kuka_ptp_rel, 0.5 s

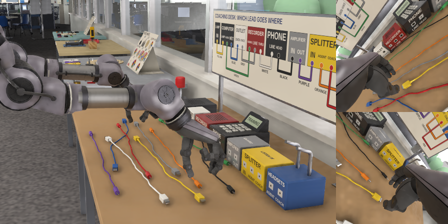R joints 22 -6 62 -21 -49 9, 609 -257 881, -1 -18 -98, 100 -5 0, 44, tips 15 17 125, 23 76 126, 5 76 125, -11 40 66, -27 38 60. L joints 26 -5 57 -19 -47 6, 627 253 883, 0 18 -98, -100 0 0, 29, tips 15 -25 124, 22 -69 126, 5 -69 125, -11 -40 66, -27 -38 60. Torso joints 603. Base. Camera 127 -1104 1291, 40 88 -26, 91 -42 0

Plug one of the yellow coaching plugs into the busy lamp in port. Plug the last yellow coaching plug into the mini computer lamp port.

R: PTP_REL {A1 0.21, A2 0.07, A3 -1.53, A4 -0.35, A5 1.24, A6 0.62}
R: GRIP(28.8)
R: SET_thumb({thumb_x 0.1, thumb_y 3.8, thumb_z -0.5})
R: SET_index({index_x -0.2, index_y -2.9, index_z -0.9})
R: SET_middle({middle_x 0.0, middle_y -3.2, middle_z 0.0})
R: SET_ring({ring_x -0.1, ring_y 0.5, ring_z -1.3})
L: PTP_REL {A1 0.42, A2 0.13, A3 -1.98, A4 -0.35, A5 1.48, A6 0.67}
L: GRIP(29.2)
